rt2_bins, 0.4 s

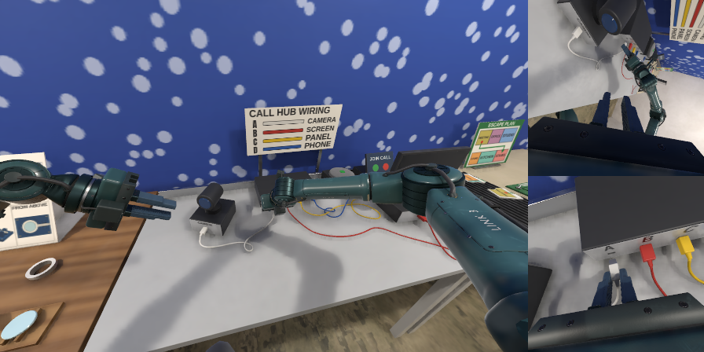R 613 -157 38, 57 0 -82, 1 -100 0, 15. L 449 133 231, 16 -80 -57, 11 -56 82, 21. Base. Camera 117 -18 505, 83 -17 -53, -20 -98 0

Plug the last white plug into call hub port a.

0 130 128 127 128 128 128 255 128 128 128 128 128 128 207 128 128 128
